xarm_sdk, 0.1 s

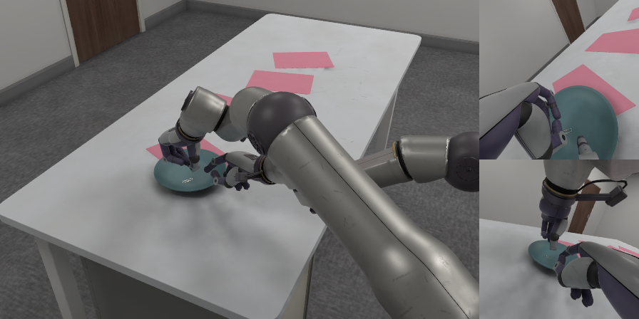R 630 365 24, 19 38 -91, 96 11 25, 0, tips 36 86 104, 29 124 133, 6 28 84, -11 25 77. L 727 430 39, 2 -7 -100, -88 -47 1, 0, tips 18 -42 111, 24 -58 111, 6 -36 96, -11 -30 86. Camera -191 550 704, 79 -22 -57, -27 -96 -1
right.set_servo_cartesian([629.7, 365.1, 24.2, 164.7, -19.9, 101.6])
right.set_gripper_position(0)
right.move_thumb(36.4, 85.7, 104.0)
right.move_index(29.4, 124.2, 132.6)
right.move_middle(5.5, 27.8, 83.8)
right.move_ring(-10.6, 25.0, 77.4)
left.set_servo_cartesian([726.6, 430.1, 38.8, 179.2, -3.9, -61.7])
left.set_gripper_position(0)
left.move_thumb(17.9, -41.6, 110.8)
left.move_index(23.8, -57.8, 111.0)
left.move_middle(5.5, -35.6, 96.1)
left.move_ring(-10.9, -29.7, 85.8)

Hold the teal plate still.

right.set_servo_cartesian([630.7, 364.9, 24.7, 164.5, -20.0, 101.6])
right.move_thumb(36.6, 85.9, 104.2)
right.move_index(29.6, 124.5, 132.3)
right.move_middle(5.5, 27.8, 83.7)
right.move_ring(-10.5, 25.0, 77.3)
left.set_servo_cartesian([726.7, 430.3, 39.7, 179.3, -4.0, -61.6])
left.set_gripper_position(2)
left.move_thumb(17.5, -39.6, 113.4)
left.move_index(24.1, -62.9, 114.3)
left.move_middle(5.5, -37.0, 98.2)
left.move_ring(-10.9, -31.2, 88.1)
